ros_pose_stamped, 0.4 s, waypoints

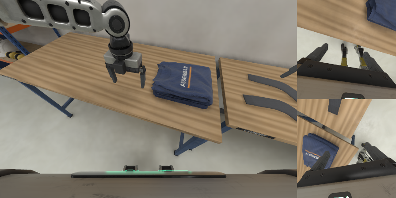R 305 -456 1088, 17 -5 -98, -92 -36 -14, 110. L 408 81 1014, 0 1 -100, -24 -97 -1, 110. Base. Head 0 54. Camera 111 0 1309, 58 0 -81, 0 -100 0
right_pose: {position: {x: 0.3045, y: -0.4564, z: 1.0880}, orientation: {x: -0.821, y: 0.564, z: -0.086, w: 0.026}}
right_gripper: {position: 0.1098}
left_pose: {position: {x: 0.4084, y: 0.0812, z: 1.0142}, orientation: {x: -0.992, y: 0.123, z: 0.000, w: 0.004}}
left_gripper: {position: 0.1100}
base: {forward: 0.0000, left: 0.0000, turn_left: 0.000}
head: {pan: 0.000, tilt: 0.949}

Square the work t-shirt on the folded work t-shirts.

right_pose: {position: {x: 0.3060, y: -0.4564, z: 1.0872}, orientation: {x: -0.822, y: 0.563, z: -0.085, w: 0.023}}
left_pose: {position: {x: 0.4104, y: 0.0816, z: 1.0134}, orientation: {x: -0.992, y: 0.122, z: 0.002, w: 0.005}}
base: {forward: -0.0389, left: 0.0000, turn_left: 0.000}
